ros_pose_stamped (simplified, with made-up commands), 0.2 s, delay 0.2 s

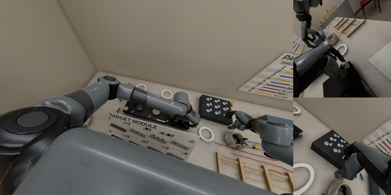R 451 -399 106, 0 1 -100, 100 2 0, 52, tips 17 12 124, 27 81 124, 6 81 125, -13 40 67. L 383 -173 69, 0 -1 -100, 9 100 -1, 14, tips 17 -24 123, 25 -65 125, 6 -45 64, -14 -43 56. Base. Head 17 57. Camera 117 20 686, 52 16 -84, 29 -96 0
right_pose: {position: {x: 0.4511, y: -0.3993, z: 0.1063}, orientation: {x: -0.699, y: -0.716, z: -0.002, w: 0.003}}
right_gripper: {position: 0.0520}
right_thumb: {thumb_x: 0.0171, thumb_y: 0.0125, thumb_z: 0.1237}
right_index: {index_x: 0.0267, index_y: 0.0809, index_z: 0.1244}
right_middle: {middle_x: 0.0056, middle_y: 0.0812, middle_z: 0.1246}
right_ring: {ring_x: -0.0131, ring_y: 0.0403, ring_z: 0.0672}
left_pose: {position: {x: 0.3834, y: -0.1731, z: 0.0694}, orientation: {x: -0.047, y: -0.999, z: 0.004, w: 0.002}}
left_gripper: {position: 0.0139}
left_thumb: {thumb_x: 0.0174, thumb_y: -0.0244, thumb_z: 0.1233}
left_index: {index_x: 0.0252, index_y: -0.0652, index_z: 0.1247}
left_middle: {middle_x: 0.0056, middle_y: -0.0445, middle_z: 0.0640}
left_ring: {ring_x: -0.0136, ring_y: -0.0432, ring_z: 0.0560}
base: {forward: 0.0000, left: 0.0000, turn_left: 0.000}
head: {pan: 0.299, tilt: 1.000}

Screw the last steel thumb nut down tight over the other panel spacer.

right_pose: {position: {x: 0.4508, y: -0.3991, z: 0.1064}, orientation: {x: -0.699, y: -0.716, z: -0.002, w: 0.002}}
right_gripper: {position: 0.0515}
right_thumb: {thumb_x: 0.0172, thumb_y: 0.0126, thumb_z: 0.1237}
right_index: {index_x: 0.0266, index_y: 0.0806, index_z: 0.1241}
right_middle: {middle_x: 0.0056, middle_y: 0.0813, middle_z: 0.1246}
right_ring: {ring_x: -0.0131, ring_y: 0.0403, ring_z: 0.0675}
left_pose: {position: {x: 0.3833, y: -0.1737, z: 0.0660}, orientation: {x: -0.047, y: -0.999, z: 0.004, w: 0.002}}
left_gripper: {position: 0.0000}
left_thumb: {thumb_x: 0.0201, thumb_y: -0.0419, thumb_z: 0.1189}
left_index: {index_x: 0.0242, index_y: -0.0476, index_z: 0.1186}
left_middle: {middle_x: 0.0056, middle_y: -0.0446, middle_z: 0.0639}
left_ring: {ring_x: -0.0135, ring_y: -0.0432, ring_z: 0.0559}
